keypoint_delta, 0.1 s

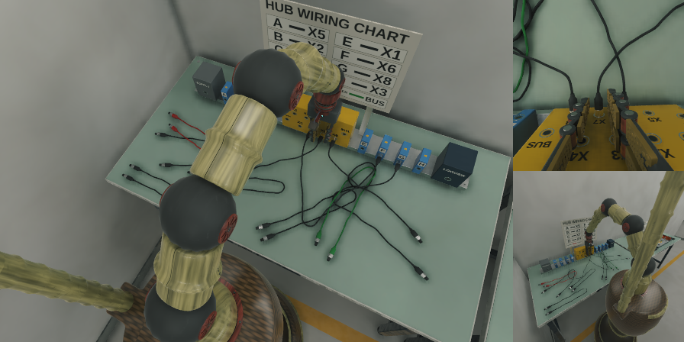R 127 989 624, 0 100 0, -90 0 45, 28. Base. Camera 1923, -8 89 45, 100 9 0

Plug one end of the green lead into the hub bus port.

R491472469496499493505499508 B500500500
